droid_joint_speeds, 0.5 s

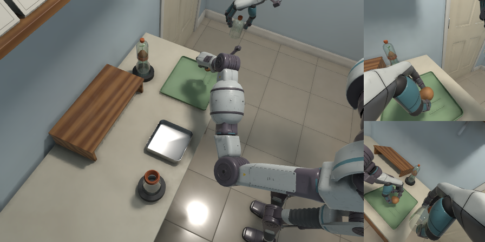R joints 9 104 13 114 90 -45 17, 647 -457 307, 0 0 -100, 97 26 0, 52, tips 22 21 153, 30 93 155, 6 93 155. L joints 67 0 -54 94 17 -78 64, 705 -300 124, -4 -42 -91, -99 10 0, 18, tips 21 -32 153, 23 -84 154, 8 -56 79. Torso joints 460. Base. Camera 492 675 1130, 16 -52 -84, -90 -43 9

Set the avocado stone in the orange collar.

[0.00, 0.00, 0.00, 0.00, 0.00, 0.00, 0.00, 0.69, 0.000, 0.000, 0.000, 0.000, 0.000, 0.000, 0.000, 0.000, 0.000, 0.02, 0.08, -0.02, 0.09, 0.01, -0.06, -0.09, 0.98, 0.000, 0.000, 0.000, 0.000, 0.000, 0.000, 0.000, 0.000, 0.000, 0.000, 0.000, 0.000, 0.000]
